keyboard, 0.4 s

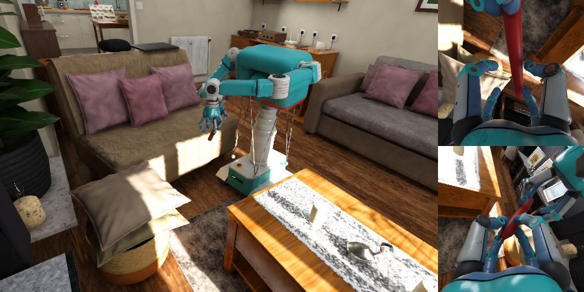R 30 550 1141, 9 37 -93, -98 17 -3, 17, tips 0 -15 122, 15 0 123, 0 15 123, -15 0 122. L -7 547 1044, 0 100 0, 92 0 39, 59, tips 0 36 123, 36 0 123, 0 -36 123, -38 0 123. Base. Camera 1271, 3 52 85, 100 -6 0

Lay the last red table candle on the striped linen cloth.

R> x14 L> a3 r21 s7
